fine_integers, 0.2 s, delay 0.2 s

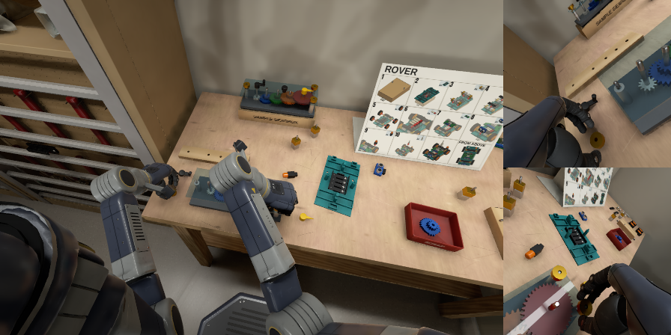R 405 9 82, 0 -1 -100, 35 -94 1, 19, tips 9 30 124, 26 61 126, 5 65 126, -9 41 64, -22 40 58. L 412 346 33, 0 0 -100, -100 1 0, 34, tips 15 -23 125, 24 -71 125, 6 -72 126, -9 -40 66, -22 -39 60. Base. Head 12 55. Camera 104 17 684, 56 12 -82, 21 -98 0
40470,854,8201,30838,5585,11,1863,864,2956,12436,2631,6098,12603,547,6541,12646,-944,4064,6386,-2208,3957,5812,41250,34622,3281,-22114,22272,18,3374,1496,-2264,12466,2417,-7123,12532,599,-7154,12551,-946,-3984,6585,-2187,-3864,6005,0,0,0,2095,9608

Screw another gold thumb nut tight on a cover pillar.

40337,706,8025,30884,5459,-9,586,1529,3521,12368,2335,6144,12532,606,6091,12540,-960,4092,6301,-2109,3957,5713,41203,34598,3307,-22112,22264,23,3390,1512,-2272,12468,2415,-7129,12530,602,-7134,12574,-958,-3999,6575,-2131,-3865,6000,1,-1,-2,2079,9593
